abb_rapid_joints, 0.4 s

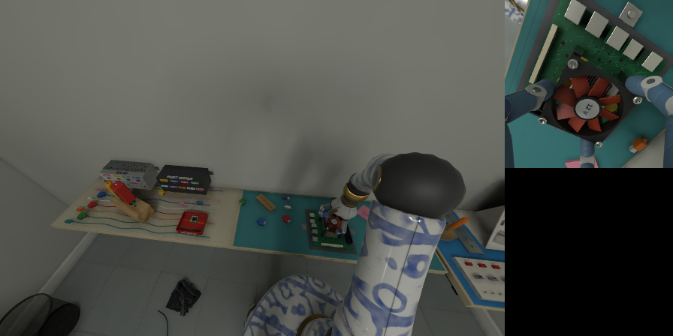R joints -14 30 -15 113 12 39 -27, 480 13 80, -1 0 -100, 95 32 -1, 84, tips 0 -48 147, 47 24 147, -44 23 146. Torso joints 579. Base. Head 25 45. Camera 14 185 754, 64 30 -71, 42 -91 0
MoveAbsJ [-14.4,29.8,-15.4,113.2,12.2,38.9,-27.5], vmax, fine, tool0;
g_MoveTo 84.3;
Set_thumb [0.0,-48.3,146.5];
Set_index [46.6,24.4,146.6];
Set_middle [-44.0,22.9,146.4];
Set_torso [579.5];
Set_base [0.0,0.0,0.0];
Set_head [25.1,45.1];

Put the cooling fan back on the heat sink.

MoveAbsJ [-14.1,31.1,-15.0,112.8,12.6,38.1,-27.7], vmax, fine, tool0;
g_MoveTo 69.4;
Set_thumb [0.0,-43.2,146.0];
Set_index [29.6,20.0,144.6];
Set_middle [-27.2,18.5,144.3];
Set_base [0.0,-0.1,0.0];
